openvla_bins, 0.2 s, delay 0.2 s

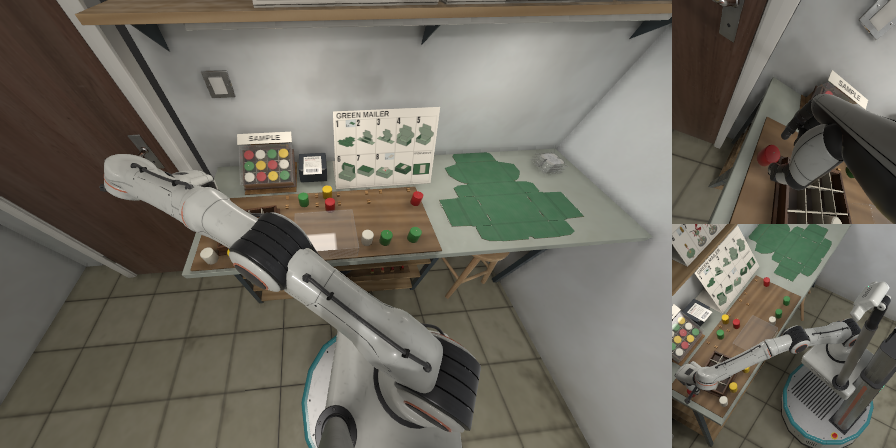R -470 -59 788, 0 60 80, 6 -80 60, 33, tips 22 28 176, 22 104 178, 8 62 105, -14 57 94, -30 55 84. Camera 697, 0 -59 -81

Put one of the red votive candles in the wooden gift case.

127 128 128 128 128 128 62 128 128 128 128 128 128 128 128 128 128 128 128 128 128 128
